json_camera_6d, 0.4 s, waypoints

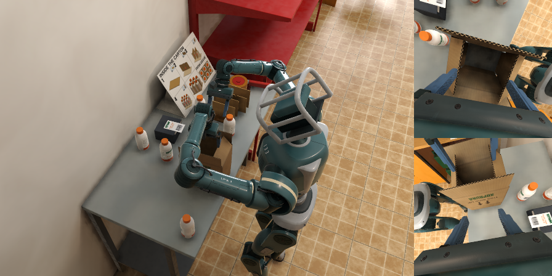R 44 -119 1715, -17 94 30, -95 -24 22, 66. L -7 13 1627, 3 57 82, 95 24 -21, 110. Base. Camera 2432, -1 -63 -78
{"right": {"position": [0.044, -0.119, 1.715], "rotation": [-0.274, 0.247, -0.930, -0.947, -0.237, 0.216], "gripper": 0.066}, "left": {"position": [-0.007, 0.013, 1.627], "rotation": [0.319, -0.784, 0.532, 0.947, 0.245, -0.206], "gripper": 0.110}, "base": [0.000, 0.000, 0.000]}

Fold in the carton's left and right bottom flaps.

{"right": {"position": [0.044, -0.119, 1.715], "rotation": [-0.274, 0.247, -0.930, -0.947, -0.237, 0.216], "gripper": 0.066}, "left": {"position": [-0.008, 0.016, 1.630], "rotation": [0.318, -0.790, 0.524, 0.947, 0.245, -0.205], "gripper": 0.110}, "base": [0.000, 0.000, 0.000]}
